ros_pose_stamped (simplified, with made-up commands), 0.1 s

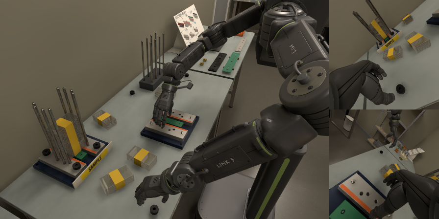R 394 229 91, 1 2 -100, -3 100 2, 70, tips 13 -2 105, 17 81 106, 3 81 105, -11 81 102, -23 80 89. L 278 568 92, 0 0 -100, -99 -15 0, 44, tips 13 -11 104, 18 -67 105, 3 -67 105, -11 -68 102, -23 -70 92. Base. Camera 103 882 691, 33 -72 -61, -91 -42 1
right_pose: {position: {x: 0.3944, y: 0.2291, z: 0.0915}, orientation: {x: -0.016, y: 1.000, z: 0.009, w: 0.006}}
right_gripper: {position: 0.0702}
right_thumb: {thumb_x: 0.0130, thumb_y: -0.0021, thumb_z: 0.1049}
right_index: {index_x: 0.0174, index_y: 0.0809, index_z: 0.1056}
right_middle: {middle_x: 0.0033, middle_y: 0.0806, middle_z: 0.1053}
right_ring: {ring_x: -0.0106, ring_y: 0.0814, ring_z: 0.1023}
right_little: {little_x: -0.0232, little_y: 0.0796, little_z: 0.0895}
left_pose: {position: {x: 0.2777, y: 0.5681, z: 0.0915}, orientation: {x: -0.758, y: 0.652, z: 0.000, w: 0.001}}
left_gripper: {position: 0.0437}
left_thumb: {thumb_x: 0.0126, thumb_y: -0.0111, thumb_z: 0.1043}
left_index: {index_x: 0.0178, index_y: -0.0674, index_z: 0.1052}
left_middle: {middle_x: 0.0031, middle_y: -0.0673, middle_z: 0.1054}
left_ring: {ring_x: -0.0108, ring_y: -0.0680, ring_z: 0.1023}
left_little: {little_x: -0.0230, little_y: -0.0699, little_z: 0.0918}
base: {forward: 0.0000, left: 0.0000, turn_left: 0.000}

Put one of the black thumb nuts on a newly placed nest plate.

right_pose: {position: {x: 0.3946, y: 0.2298, z: 0.0936}, orientation: {x: -0.016, y: 1.000, z: 0.009, w: 0.005}}
right_gripper: {position: 0.0701}
right_thumb: {thumb_x: 0.0129, thumb_y: -0.0026, thumb_z: 0.1046}
right_index: {index_x: 0.0175, index_y: 0.0809, index_z: 0.1055}
right_middle: {middle_x: 0.0032, middle_y: 0.0804, middle_z: 0.1053}
right_ring: {ring_x: -0.0105, ring_y: 0.0822, ring_z: 0.1021}
left_pose: {position: {x: 0.2777, y: 0.5681, z: 0.0916}, orientation: {x: -0.758, y: 0.652, z: 0.001, w: 0.001}}
left_thumb: {thumb_x: 0.0127, thumb_y: -0.0110, thumb_z: 0.1043}
left_index: {index_x: 0.0178, index_y: -0.0673, index_z: 0.1053}
left_middle: {middle_x: 0.0031, middle_y: -0.0670, middle_z: 0.1054}
left_ring: {ring_x: -0.0108, ring_y: -0.0679, ring_z: 0.1023}
left_little: {little_x: -0.0230, little_y: -0.0694, little_z: 0.0919}
base: {forward: 0.0000, left: -0.0001, turn_left: -0.001}
